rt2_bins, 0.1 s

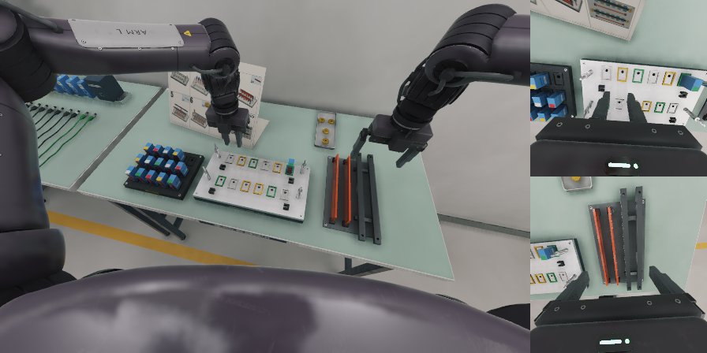R 463 -275 202, 0 1 -100, -17 -99 -1, 110. L 539 135 155, 0 0 -100, -16 -99 0, 31. Base. Camera 126 4 603, 54 4 -84, 7 -100 0

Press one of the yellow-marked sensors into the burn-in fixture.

0 128 128 128 128 128 128 0 130 144 128 128 128 128 184 128 128 128
